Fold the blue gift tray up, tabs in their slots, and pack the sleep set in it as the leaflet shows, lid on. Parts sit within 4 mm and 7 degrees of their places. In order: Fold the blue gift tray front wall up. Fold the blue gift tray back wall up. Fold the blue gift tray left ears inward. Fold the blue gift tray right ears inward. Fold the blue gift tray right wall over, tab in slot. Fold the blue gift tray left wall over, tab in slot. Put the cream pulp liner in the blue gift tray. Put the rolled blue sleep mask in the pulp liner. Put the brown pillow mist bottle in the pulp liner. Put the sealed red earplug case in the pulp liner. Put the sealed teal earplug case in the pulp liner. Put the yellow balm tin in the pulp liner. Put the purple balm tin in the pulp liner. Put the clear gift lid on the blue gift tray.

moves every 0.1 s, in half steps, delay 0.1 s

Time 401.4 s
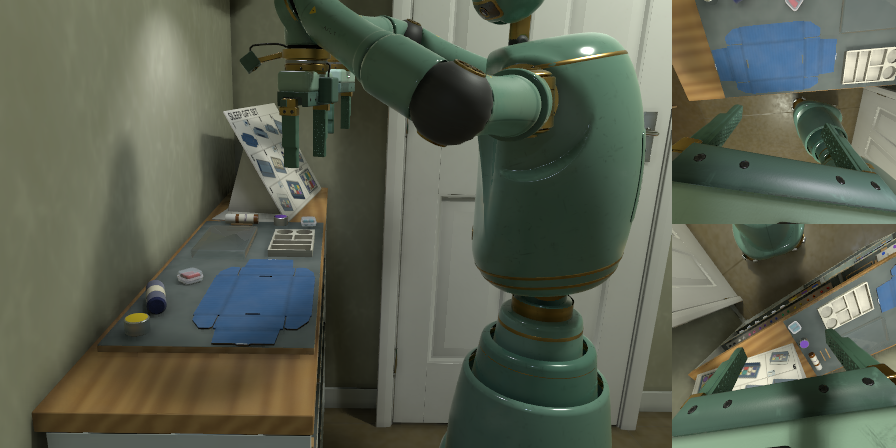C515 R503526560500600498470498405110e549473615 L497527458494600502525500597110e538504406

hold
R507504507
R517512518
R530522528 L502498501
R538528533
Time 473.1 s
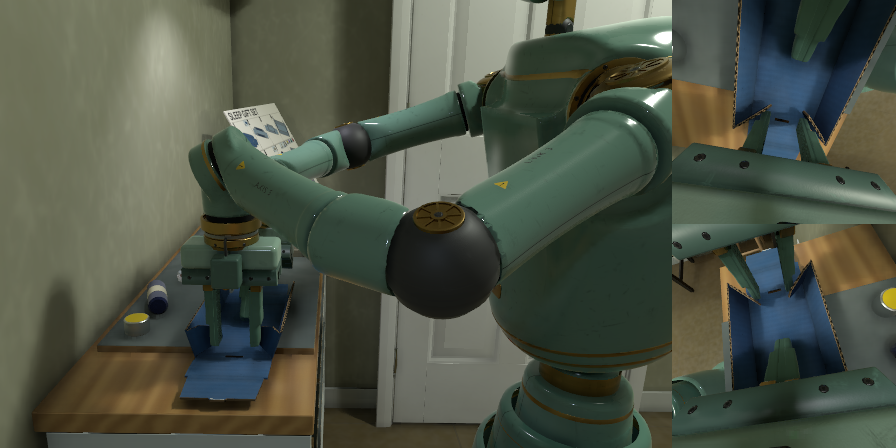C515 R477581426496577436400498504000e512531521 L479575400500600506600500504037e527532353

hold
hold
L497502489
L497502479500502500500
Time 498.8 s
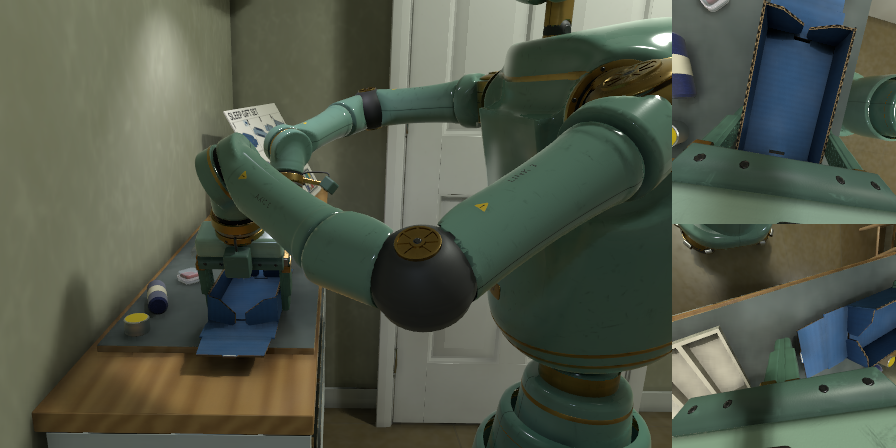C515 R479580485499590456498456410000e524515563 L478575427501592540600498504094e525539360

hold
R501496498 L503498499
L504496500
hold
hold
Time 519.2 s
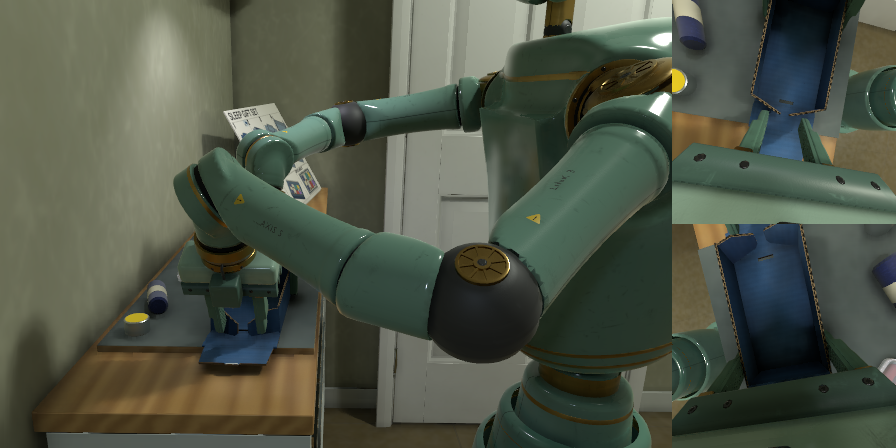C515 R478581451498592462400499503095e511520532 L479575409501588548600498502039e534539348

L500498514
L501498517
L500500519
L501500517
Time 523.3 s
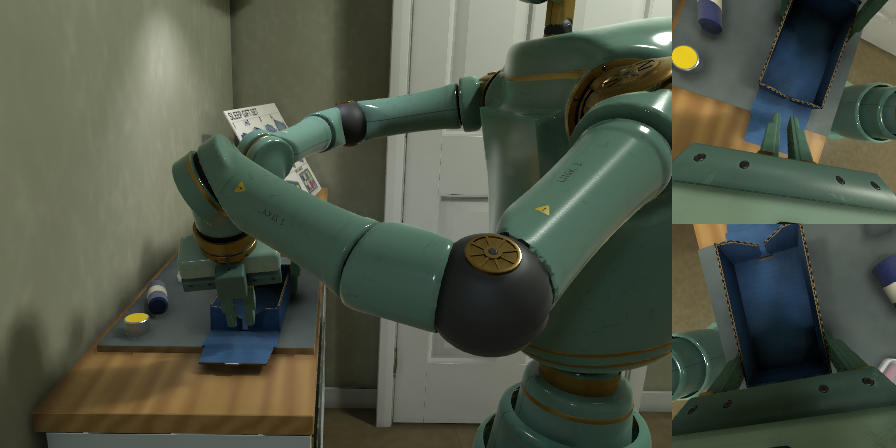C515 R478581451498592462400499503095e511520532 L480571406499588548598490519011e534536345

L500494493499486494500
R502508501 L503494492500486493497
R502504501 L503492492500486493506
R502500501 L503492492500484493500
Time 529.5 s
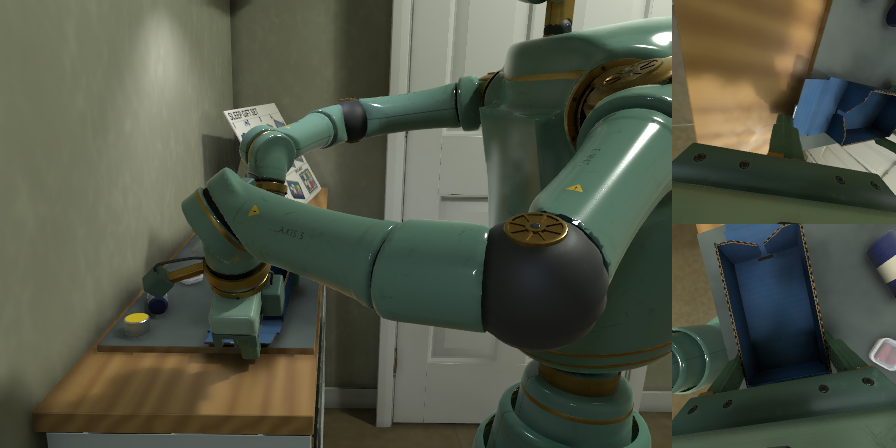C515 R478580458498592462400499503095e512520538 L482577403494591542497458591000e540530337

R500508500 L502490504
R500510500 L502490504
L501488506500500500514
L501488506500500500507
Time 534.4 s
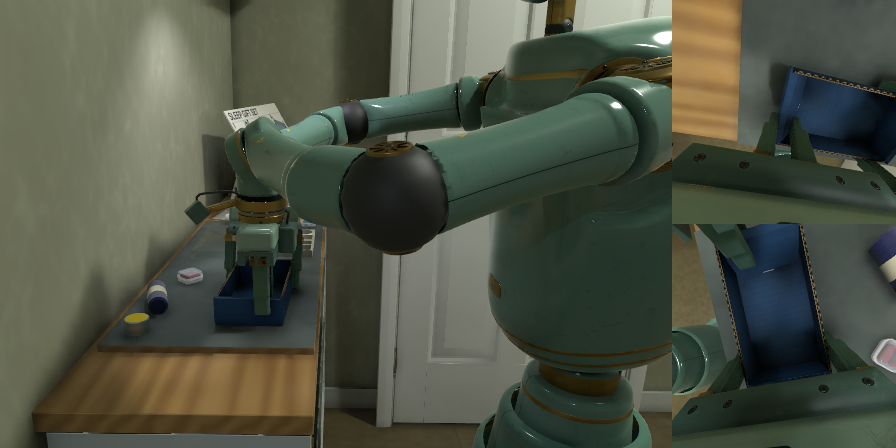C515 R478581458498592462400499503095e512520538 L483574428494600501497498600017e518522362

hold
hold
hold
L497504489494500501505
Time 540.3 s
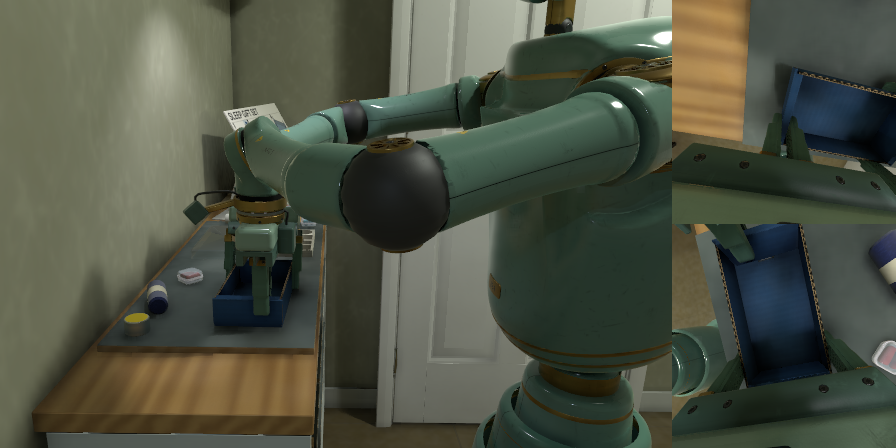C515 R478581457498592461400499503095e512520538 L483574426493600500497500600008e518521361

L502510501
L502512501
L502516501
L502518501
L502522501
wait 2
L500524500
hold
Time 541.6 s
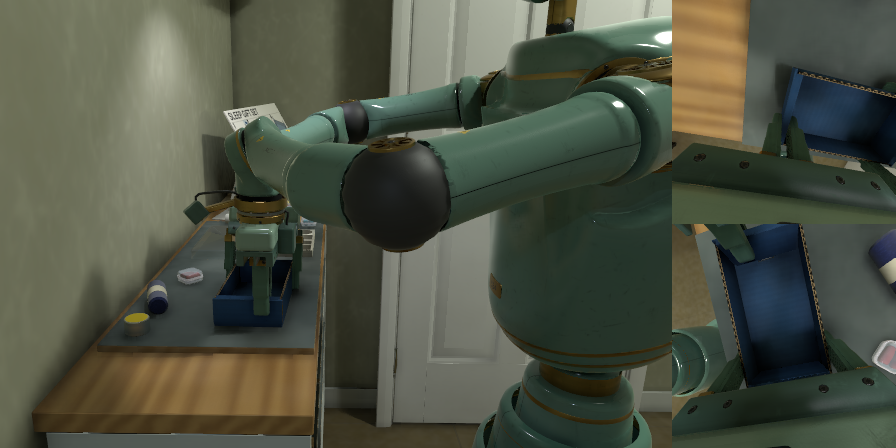C515 R478581457498592461400499503095e512520538 L483574426493600499497500600008e518521361

L502526497
hold
L501528498
hold
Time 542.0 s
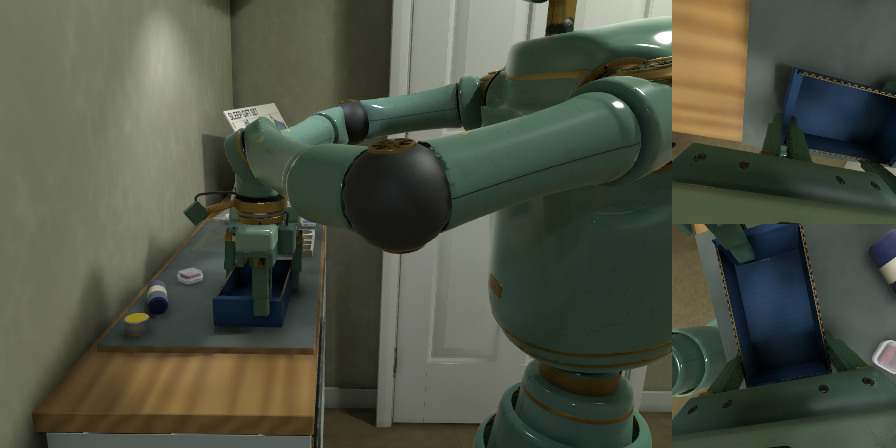C515 R478581457497592461400499503095e512520538 L483574426493600500497500600008e518521361

hold
hold
R500508504503500499490 L502518497
R501506503503500499514 L502510497499498497511
R501502503504500500509 L502504497
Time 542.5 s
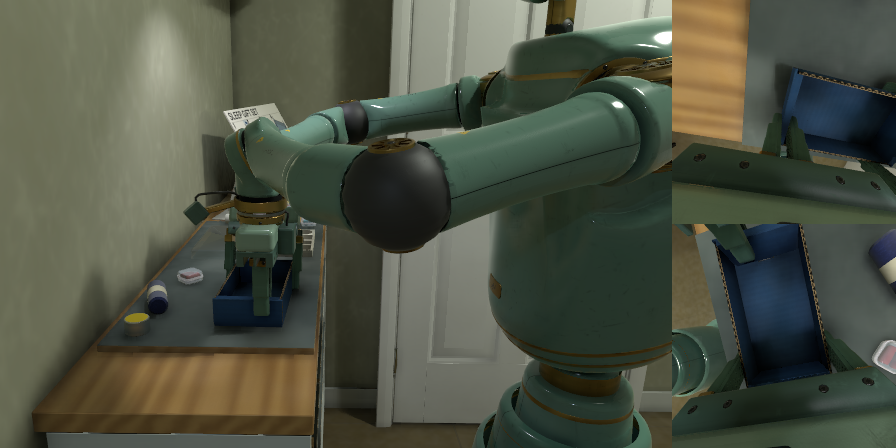C515 R478581457498592461400499503094e512520538 L483574426493600500497500600008e518521361

R501500503504500500516 L501496498500500500510
R502492501 L502484501
R504488500 L502482501500500500504
R503480502 L500476500500504500500
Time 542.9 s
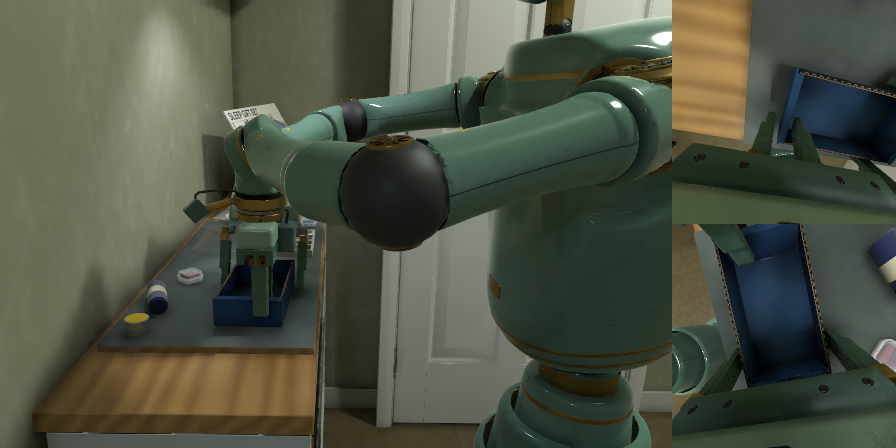C515 R478580458497593463400499503110e512520538 L483573426494600499497500600028e518520361

R501472503503500499500 L497470501500508500504
R502462504507500500500 L493468500496516500500
R501456506509500501500 L488466497493524500504
R501458510511494502500 L482470495490526501500
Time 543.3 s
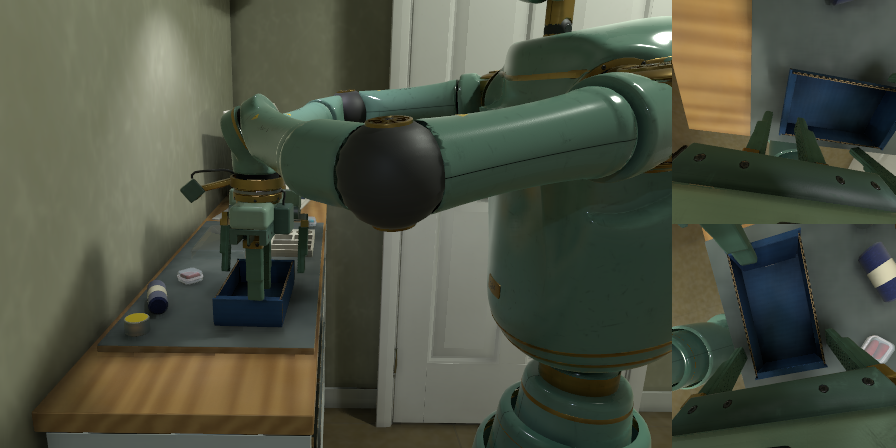C515 R479573458497594466400498503110e512515538 L482566426493600498506502600036e517516361

R503464511513488501494 L477474495492526502500
R504472512512488503500 L478482498493524503500
R503480511510488504500 L482488498494518501500
R502490508506492502500 L491494499497510501500
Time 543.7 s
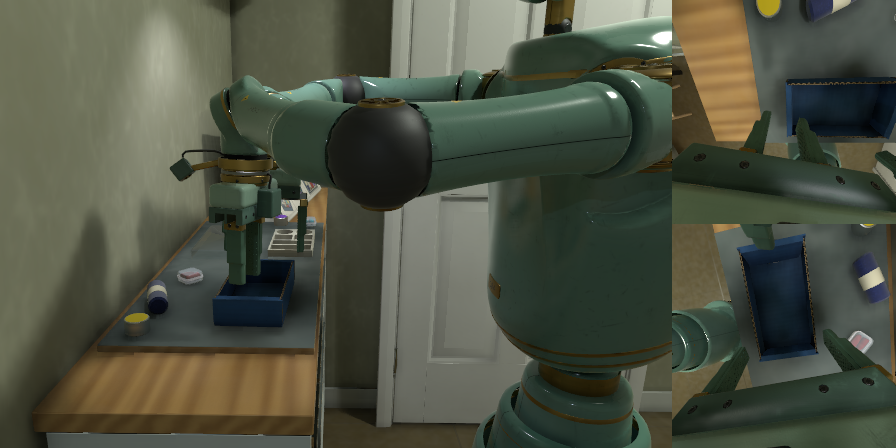C515 R479565461497597474400496496104e511507536 L478561424491599494525508597036e515513365

L497498501499504502505
hold
L502500501500500500497
hold
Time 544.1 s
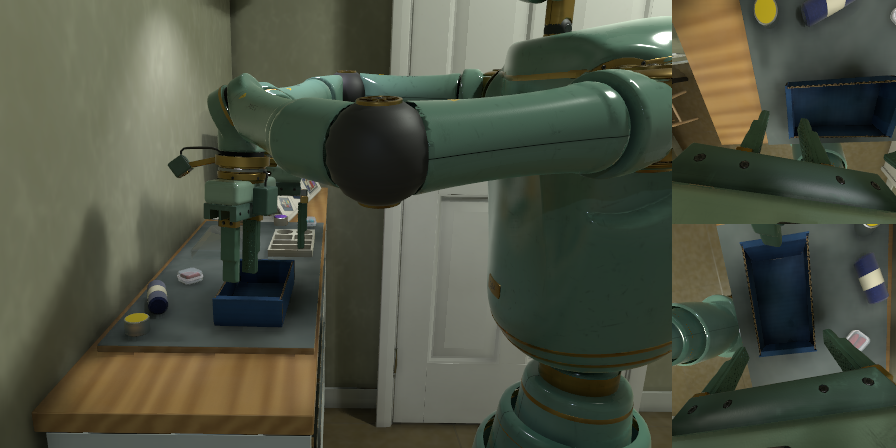C515 R479564462498597476400496493104e510505536 L477561424491599493528509596040e515512366

hold
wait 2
R502498508502494501495
R501496517506488502489
R501496522509486501500
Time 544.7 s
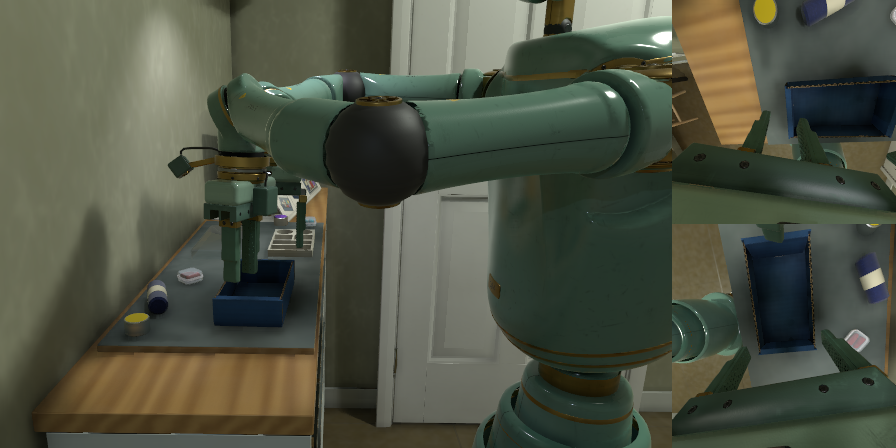C515 R479564463498597477401496490093e511505536 L477561424491599493528509596038e515512366

R502496523509484501493
R500496526508484503500 L496498500497504501500
R499498528510482504492 L490498501497510501500
R502498530511480502500 L488498504497512501500
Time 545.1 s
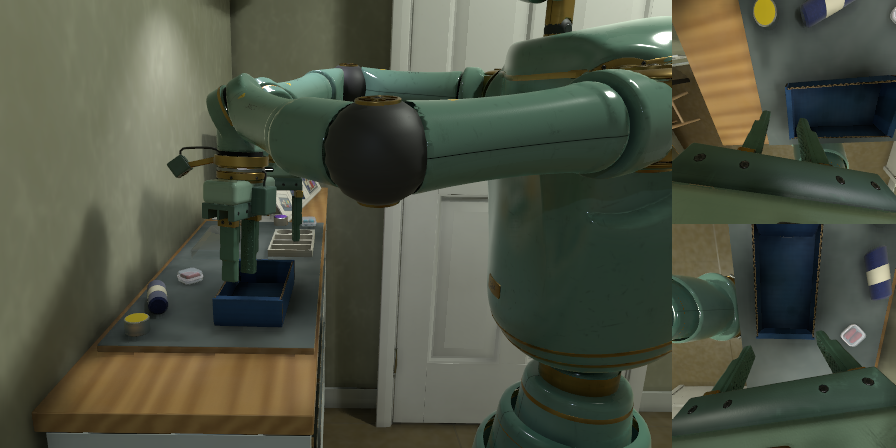C515 R478563468499599483403495478078e511502537 L476561424491599492530510595038e515512366

R504498531511480502493 L487500506496512502500
R503498533511478502500 L487498506496514502500
R503498533509476501493 L487498506496516502504e495510516
R501498532509476501500 L484498507495516504500
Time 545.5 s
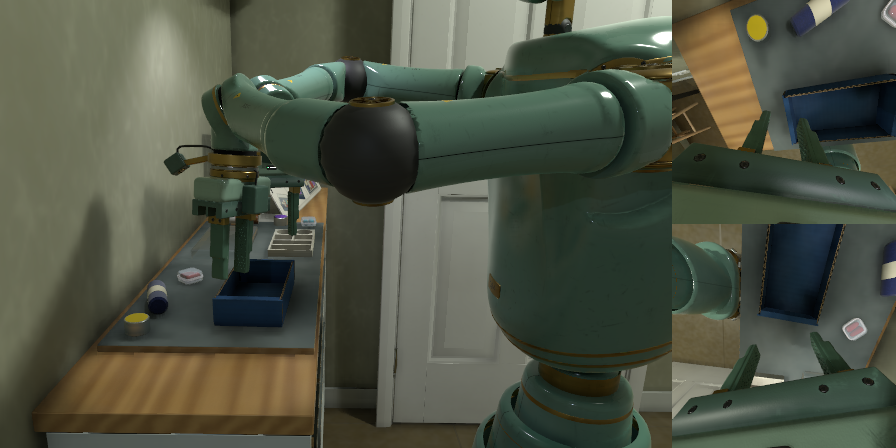C515 R478563475499599490407496463071e512499539 L474561425489599491538512592038e514513369

R500498531508476503493 L481500507495516504497
R500498533508476503500 L479500508495518504500
R503500537506474502494 L480500509495518504500
R503498537506474502500 L480500509495518504500
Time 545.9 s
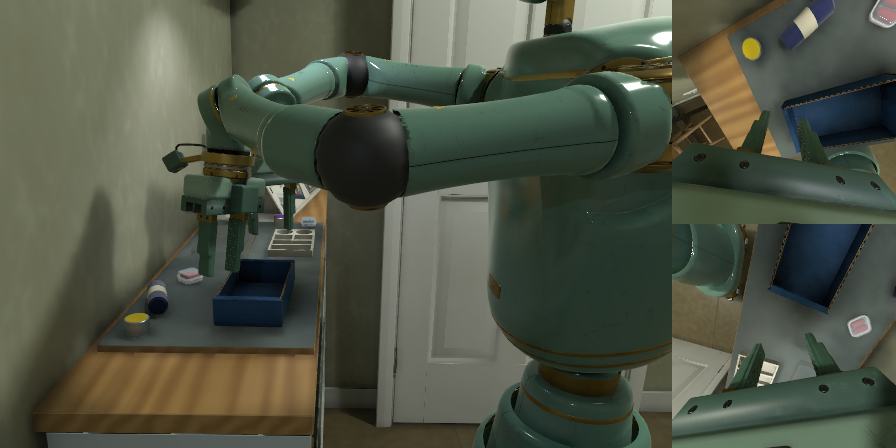C515 R477562483499600496417497444051e513496542 L469561426485598489551517584039e513515373

R500498538504474500495 L479500511495518504500
R502500534503472502500 L479500511494518506500
R504502535502472501495 L479500511494520506500
R502502534502472501500 L479500511496518507500
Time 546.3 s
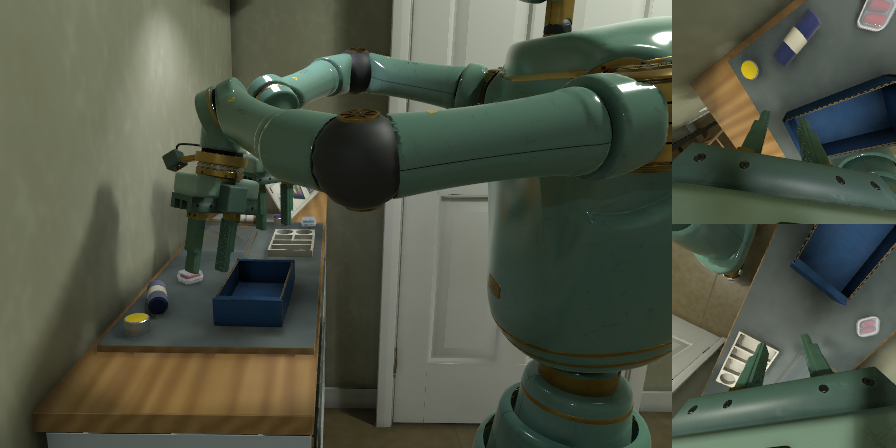C515 R477562491498600499431498428041e515494547 L465562428480597487562522576039e512516377

R499502535502474501495 L478502512497518505500
R501502536502474501500 L478502512495518504500
R502504534503472499496 L478502512494518506500
R500504533503472499500 L482502514496516507500
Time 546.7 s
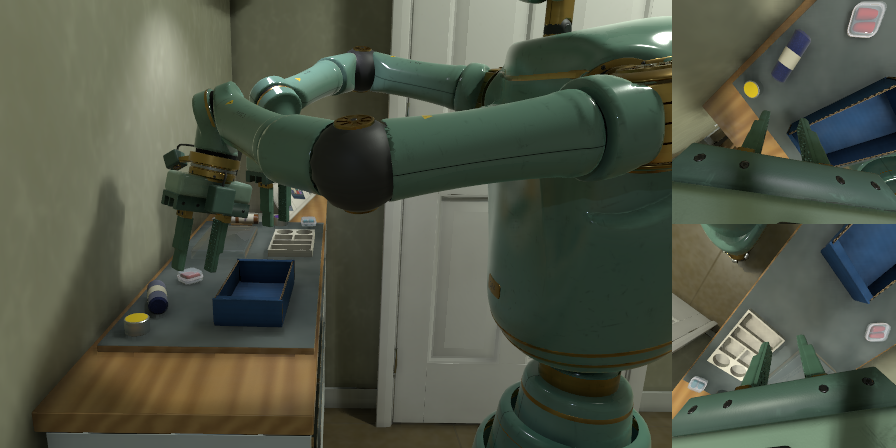C515 R476563498498600499448499415032e518493552 L460562430476596487571527565039e511518382

R501506532500474500497 L482504514496516507500
R501508532500476500500 L481506519496516507500
R501508532500476500497 L483506520497516508500
R502510530500476500500 L483506520498516506500
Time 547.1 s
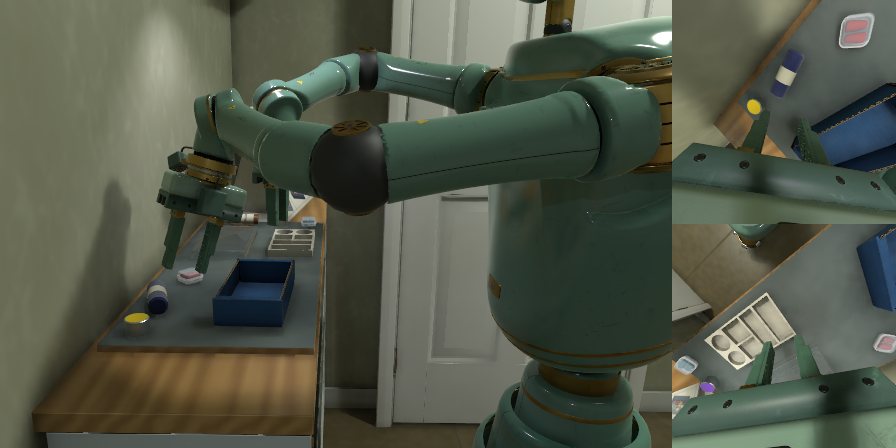C515 R475565505498600500466499406026e521493557 L455564433470594487577532555039e511519386

R501510529500476500500 L483504520498514506500
R499508528500476500500 L482504517497514508500
R500508526501478498497 L485506516497512508500
R503508525501480498500 L487506513497510505500
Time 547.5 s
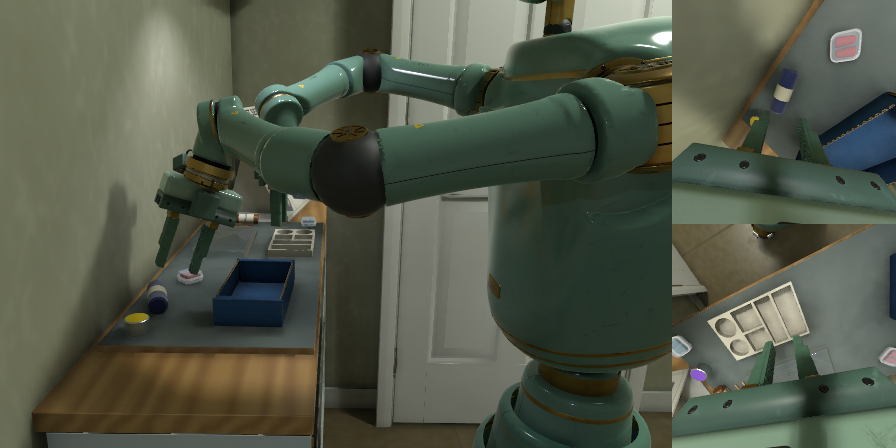C515 R475567510498600499482499402026e524494561 L452565437465593489581536547039e511521390

R502506523498482499500 L490506512498510503500
R502504520498484499500 L491506514500510504500
R503504518500486500500 L491504514500508504500
R501502510500492500500
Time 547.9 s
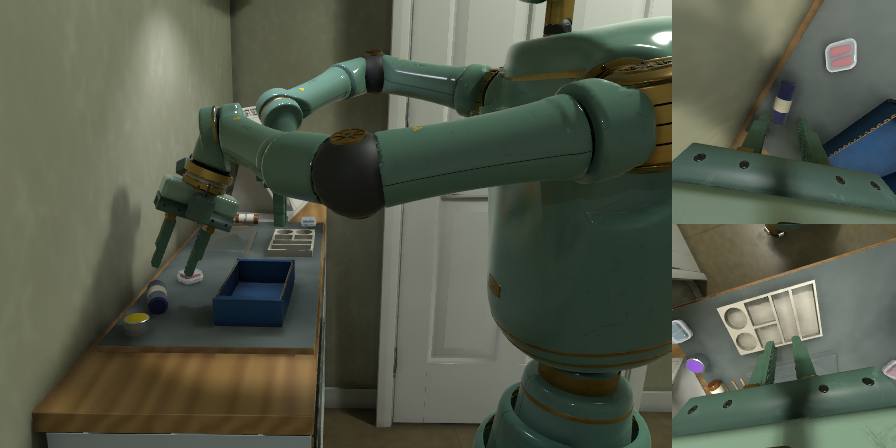C515 R475569515500600498498498400023e526494564 L449567440460591491583540539039e511522392

R501500503500498500503 L501498503499502502500
hold
R503498499500500500496
hold
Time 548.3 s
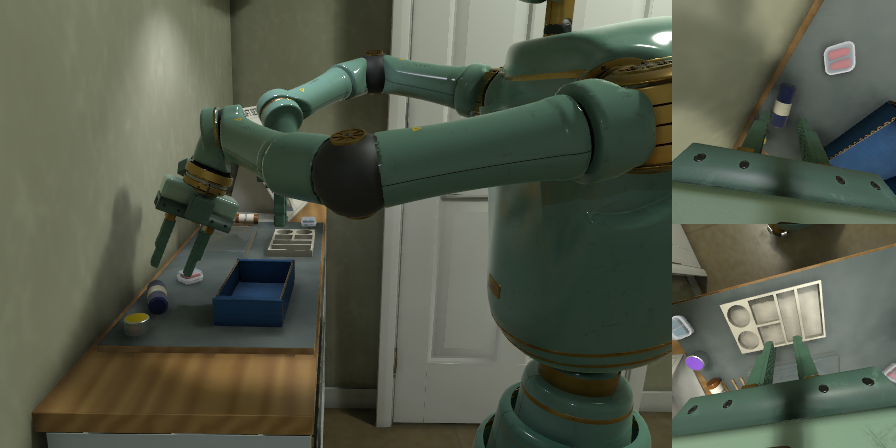C515 R475569516500600498500498400026e526495565 L448567440459591491583541537039e511522393

hold
hold
R501506498 L497506498503500499500
R501514498 L492512497504502498500
R501520498500500500503 L489514495
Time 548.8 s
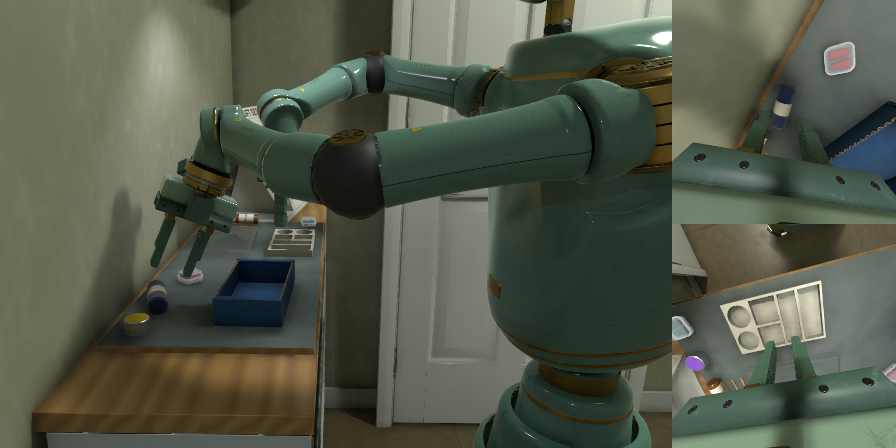C515 R475569516500600498500498400022e526495565 L448568440460591492583540538039e511522393

R502520497500500500496 L488516497501502498503
R502520497 L489520498502502497500
R503520499 L492522495502502497495
R502520501 L492522495
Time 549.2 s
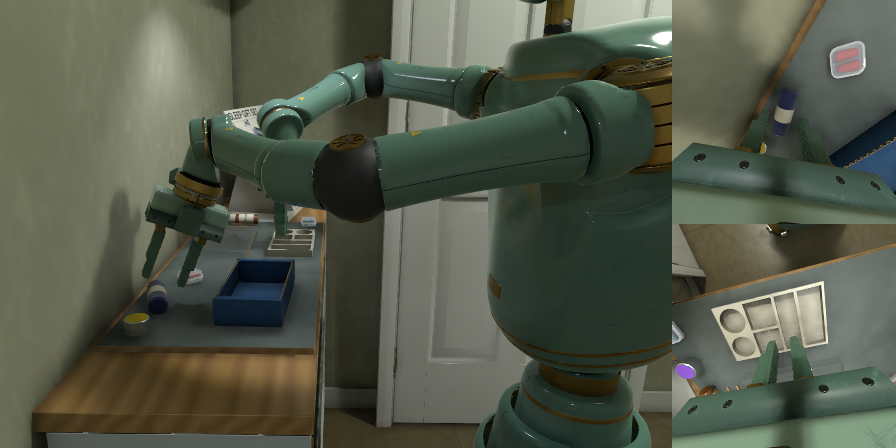C515 R475574516500600498500498400018e525497564 L446571440461592493585538537042e511524395

R502518501 L493520496501500498494
R499516502 L495518497499500497504
R499512502500500500503 L495514497
R500506500 L498508499
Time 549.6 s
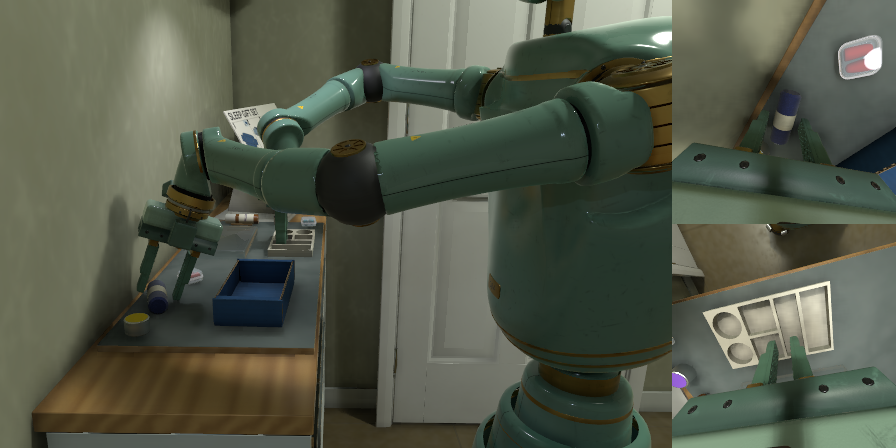C515 R475579516500600498500498400018e525500564 L443577439464593494586536537042e512525397

R501500498500500500495
hold
hold
hold
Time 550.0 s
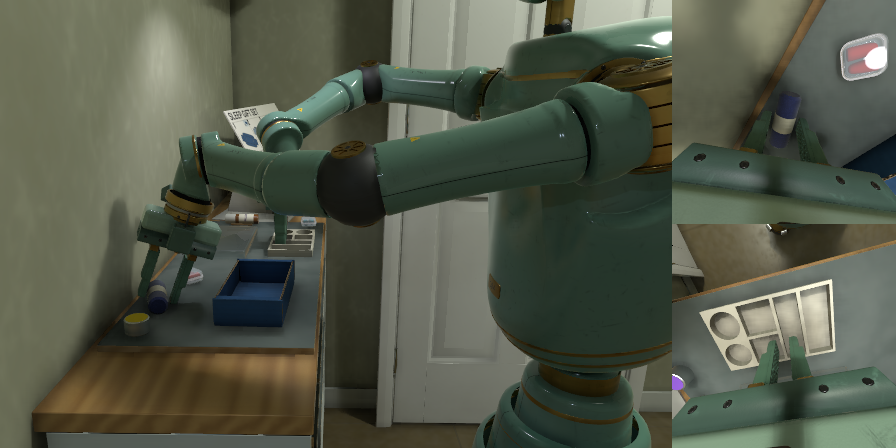C515 R475579516500600498500498400016e525500564 L443578438464593494586536537036e512526398

hold
R503500499500500500496 L500500500500500500496
hold
R502498501500500500497 L500500500500500500496
hold
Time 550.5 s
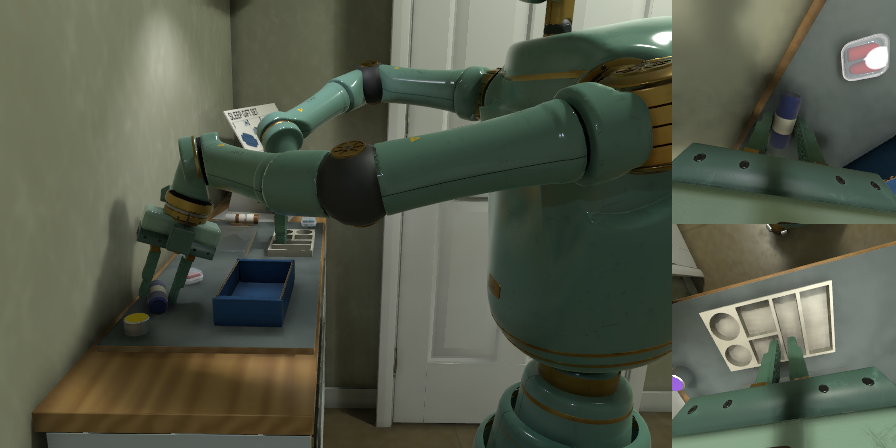C515 R475580516500600498500498400008e525500564 L443578438464593494586536537028e512526398

R500498500500500500497 L500500500502500501496
hold
R501500498
hold
R503500499500500500497 L502498501500500500496
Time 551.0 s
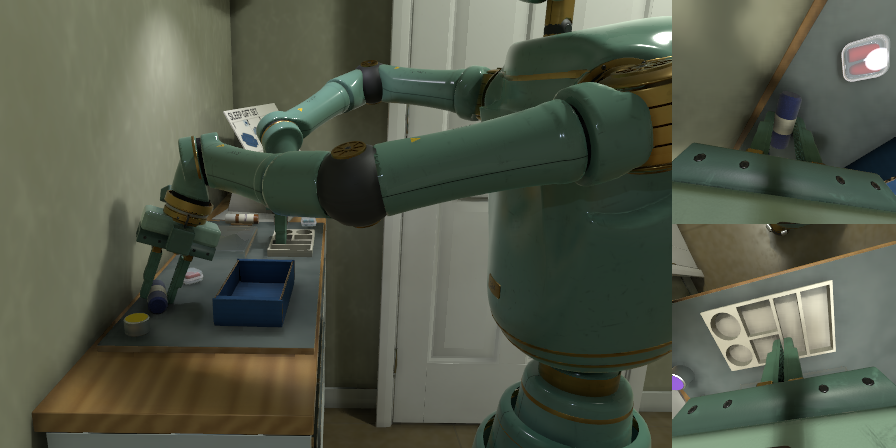C515 R475579516500600498500498400003e525500564 L443578439463593494586536537027e512526398

hold
hold
R500500500500500500506
R500498500
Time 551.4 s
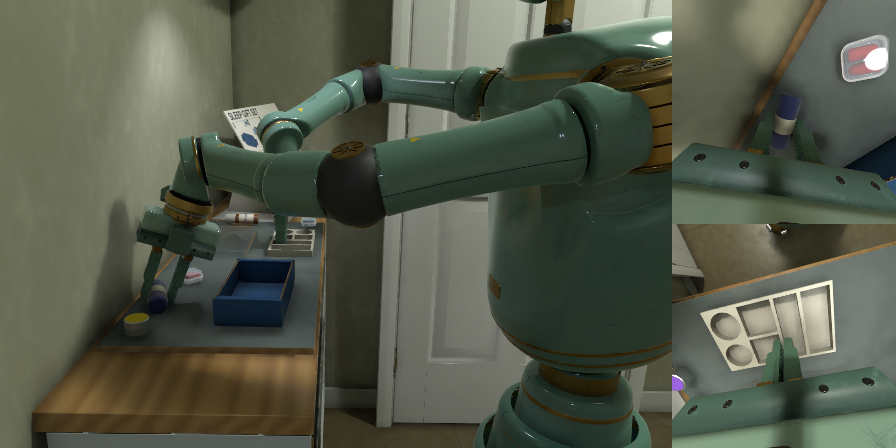C515 R475579516500600498500498400002e525500564 L443578439464593494586536537027e512526398

R500490500 L503488499
R501480498 L507476500499500497500
R502474497 L511470497499498497500
R500472496 L512470496499498497500
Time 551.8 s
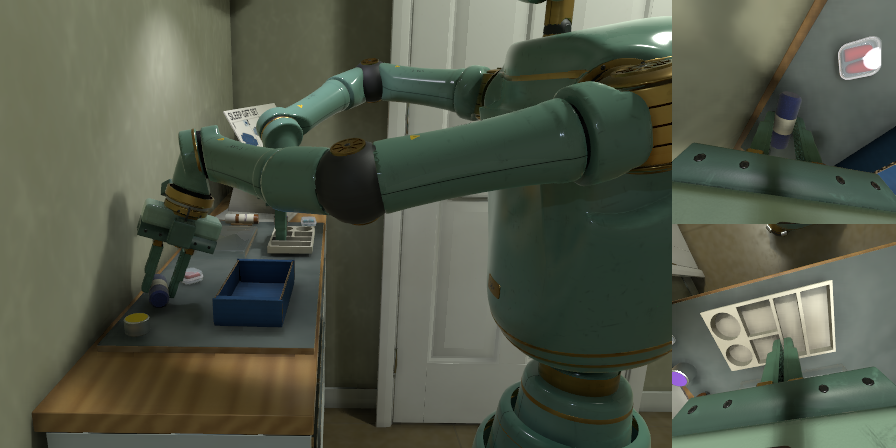C515 R475577516500600498500498400003e525499564 L444575439464593494586535537027e511525397

R500474493 L513474494499496497500
R501476487 L514480492500494496500
R499474478 L515482488502490494500
R497474467 L513480482503488492500
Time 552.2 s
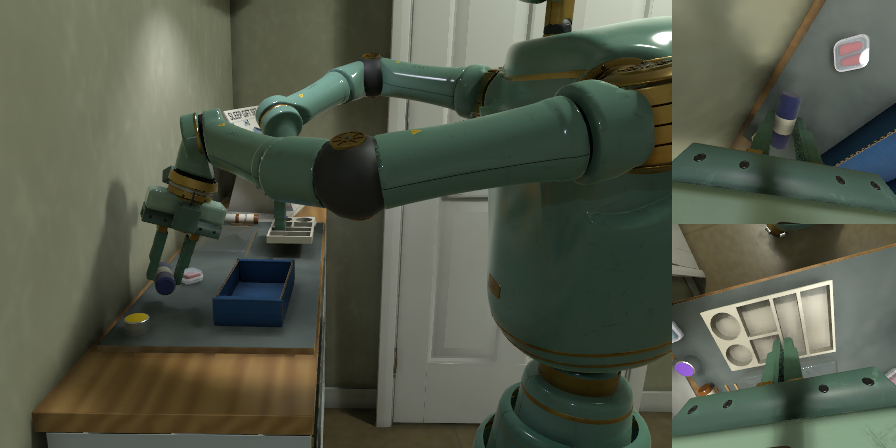C515 R475571513500600498500498400003e525496563 L446570437467594493585533540027e511523395

R493474458 L513480475503484492500
R493476451499500502500 L514482466504480490500
R496484450 L515486462506476490500
R497490448 L515488462506474490500
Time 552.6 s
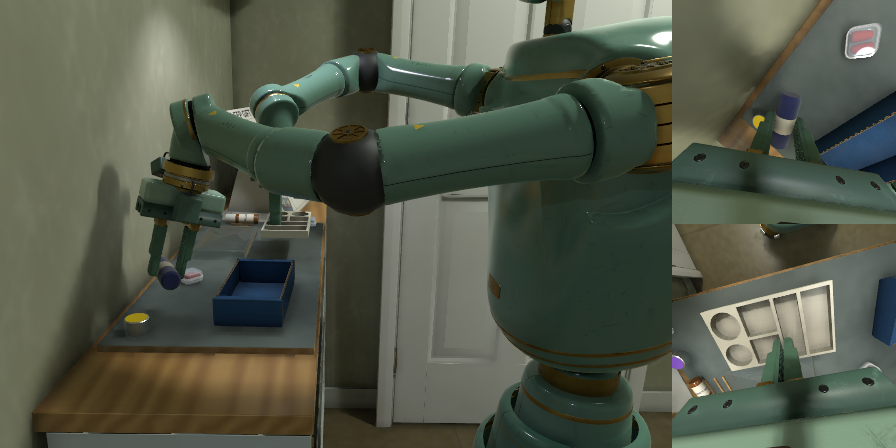C515 R473566504500600498500498400003e521494558 L449566432474596492581526553027e511521391

R497494444500502500500 L516490463506474490500
R497496441 L518494464506474490500
R495498440 L521496463507476493500
R495498440 L521498466509476494500
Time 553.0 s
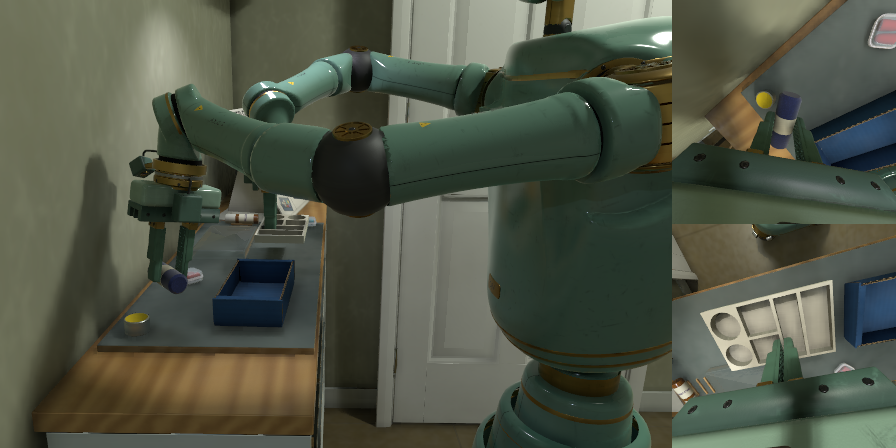C515 R472565491500600498499498400003e516493549 L453564424483598493570517569027e511520385

R495500437 L521498466509476494500
R494502435 L522498469507476493500
R496500436 L524498470507476493500
R498498440499502502500 L524496470509476494500
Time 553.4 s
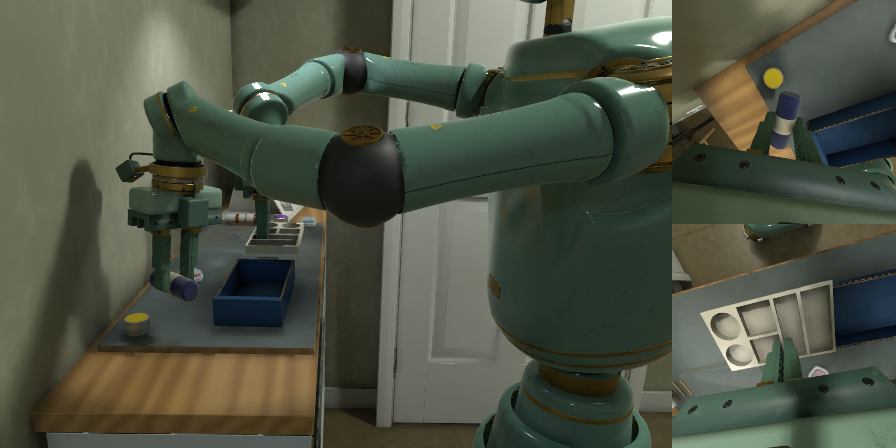C515 R471566477500600498499498400003e512494537 L457563418488599496556510582027e513520376

R497498441 L526496469510478495500
R497498441 L528498470509478494500
R496498443 L526498469509478494500
R495496447 L525496471508478495500
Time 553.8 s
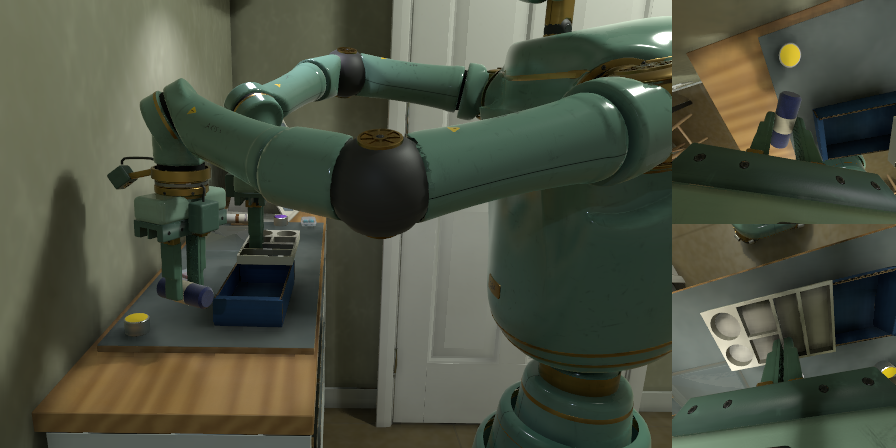C515 R470565464500600498498498400003e509495525 L462563411492600501541502591027e516520367

R498498451 L527498472509478496500
R497500456 L528498475510478495500
R498502458 L525498475509480496500
R500504462 L523500479508482495500
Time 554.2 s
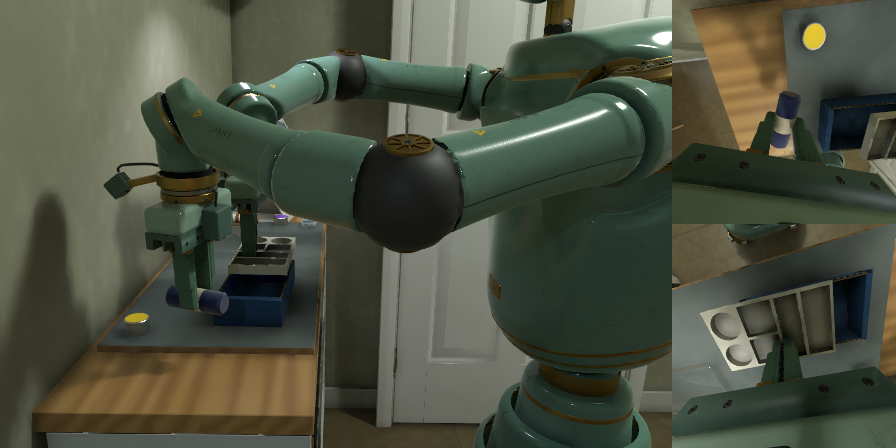C515 R469565453500600498498498400003e508496514 L467562406495600507525494597027e520520357

R501504465 L522500481508482495500
R497504467 L520498480507484497500
R498502470 L520498480506486499500
R500502474 L518498483506486499500
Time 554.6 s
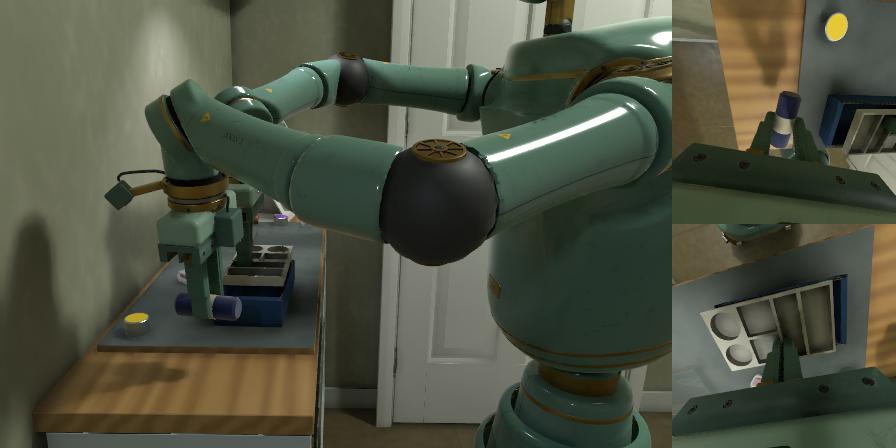C515 R468567446500600498498498400003e509498505 L471562401495599512512488599027e525520350

R501500484500502500500 L511498490
hold
hold
hold
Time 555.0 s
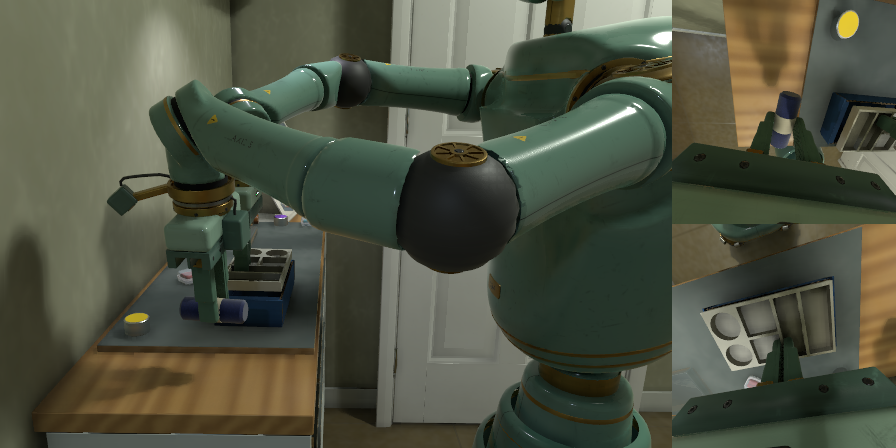C515 R468567443500600498497498400003e509499501 L473562399495599514507486599027e527520347

hold
R500500500
R499504502
R499508502
R499510502
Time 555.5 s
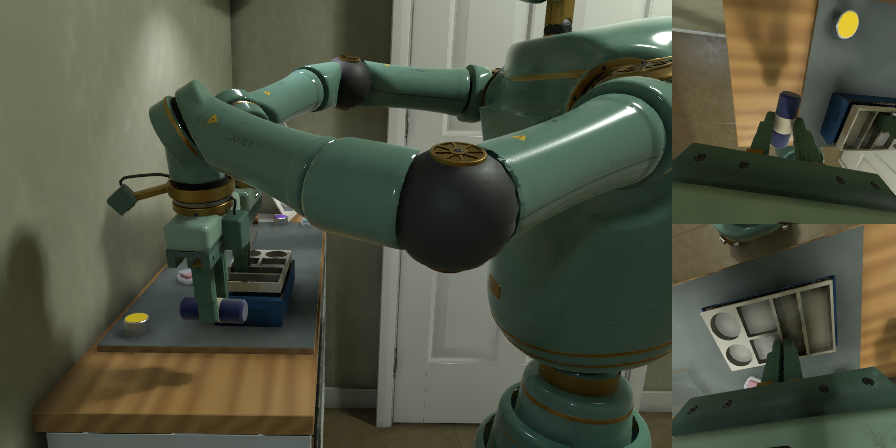C515 R468568443500600498497498400003e509500501 L473562399495599514507486599027e527520347

R502510501
R502510501
R502510501
R502510501
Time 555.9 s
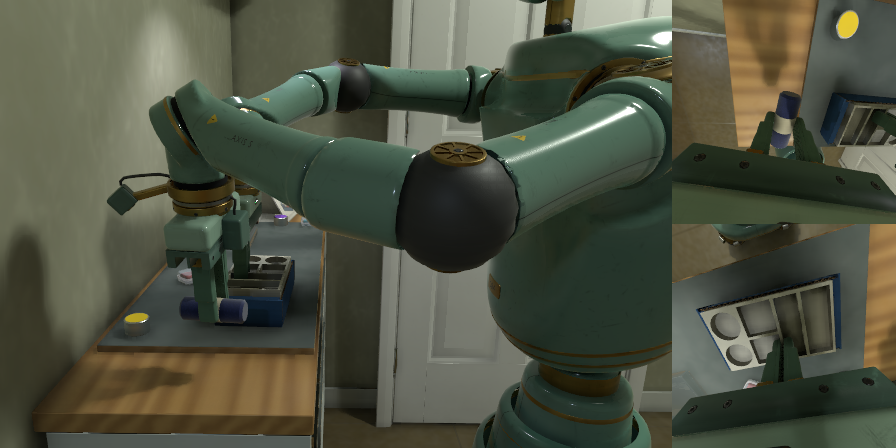C515 R468570443500600498497498400003e509501501 L473562399495599514508486599027e527520347

R503512499
R501510498
R500508500
R500508500
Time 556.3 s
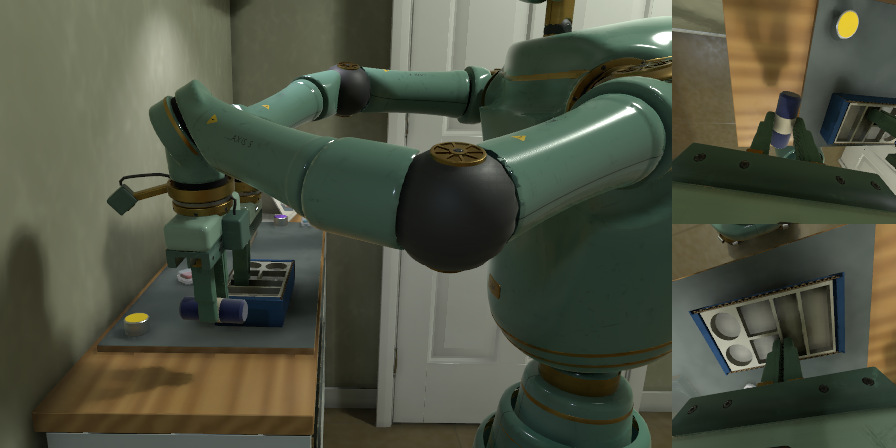C515 R468573443500600498497498400003e509503501 L473562399495599514508486599027e527520347

R500510500
R501510498
R503510499
R503508499
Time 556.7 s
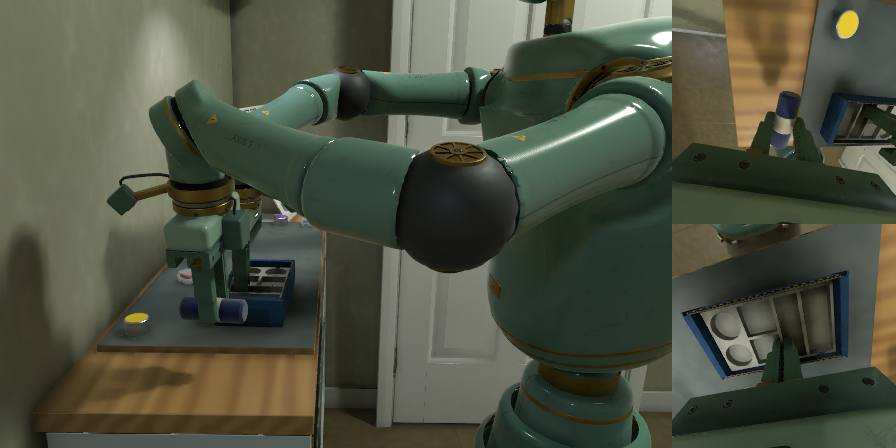C515 R468575443500600498497498400003e509504500 L473562399495599514508486599027e527520347

R502508501
R500510500
R498510499
R500508500
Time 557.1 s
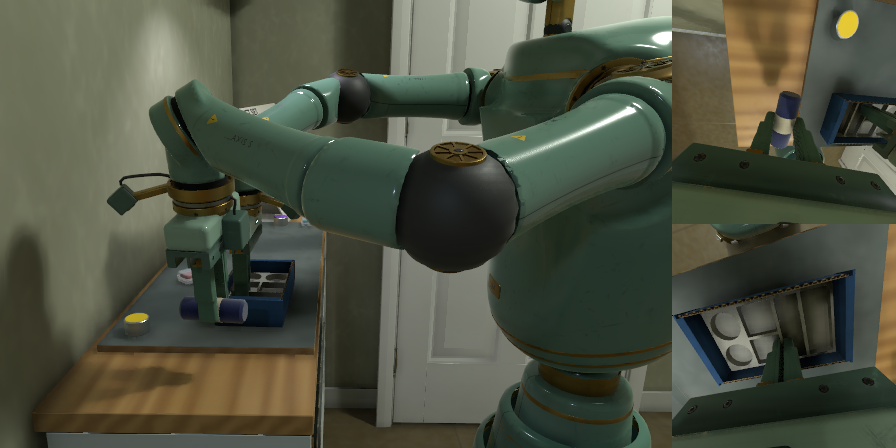C515 R468578443500600498497498400003e509506500 L473562399495599514508486599027e527520347

R502508501
R501508503
R502498501
hold
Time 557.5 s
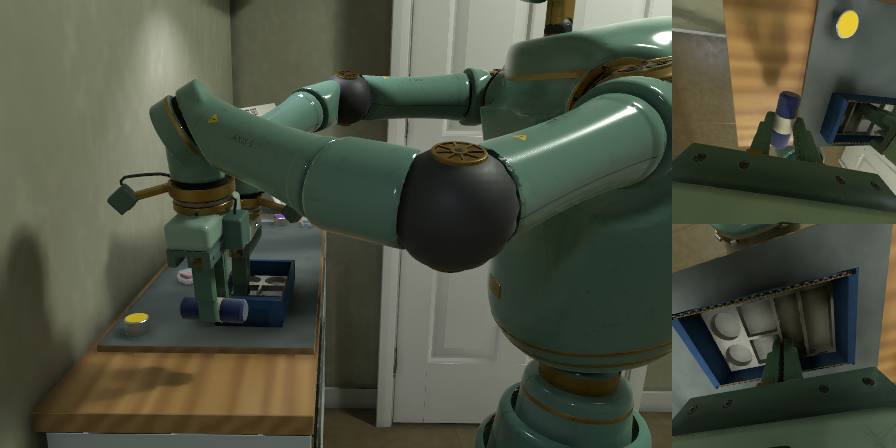C515 R468579443500600498497498400003e509507500 L473562399495599514507486599027e527520347

R500498500
hold
hold
hold
R501498498500500500515
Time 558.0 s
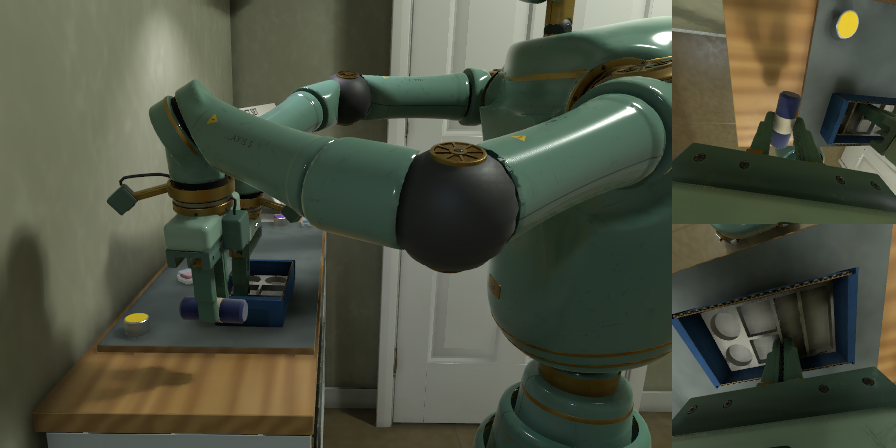C515 R467579443500600498497498400003e509506500 L473562399495599514508486599027e527520347

R500498500502500501511
hold
R500496500
R502486501
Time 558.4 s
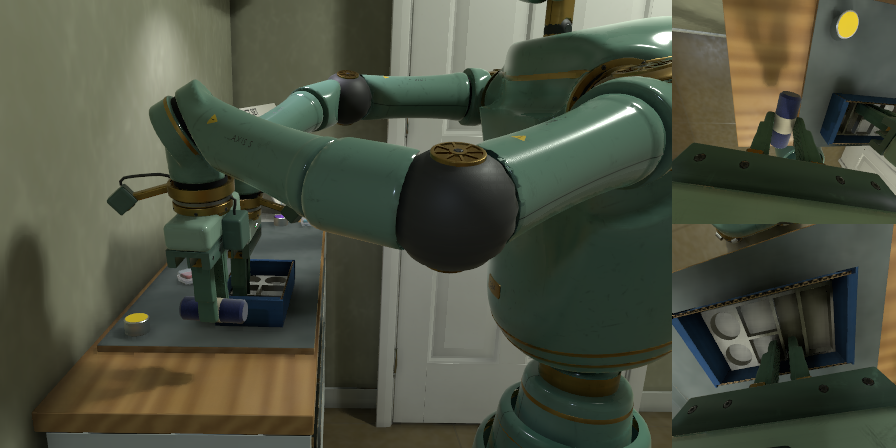C515 R467578443500600499497499400014e510506499 L473562399495599514508486599027e527520347

R503472502500500500504
R503460502
R502454504500500500503
R500456512
